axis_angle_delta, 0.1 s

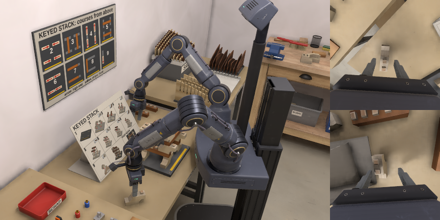R 506 -292 57, 10 22 -97, -42 -88 -24, 75. L 463 286 83, 0 0 -100, 31 -95 0, 52. Base. Camera 370 1317 1105, -2 -86 -52, -100 -2 6

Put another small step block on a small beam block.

right position: 0.0 0.1 -0.6; rotation: -0.37 -0.87 -0.32 0.1
base: 0.0 0.0 0.0
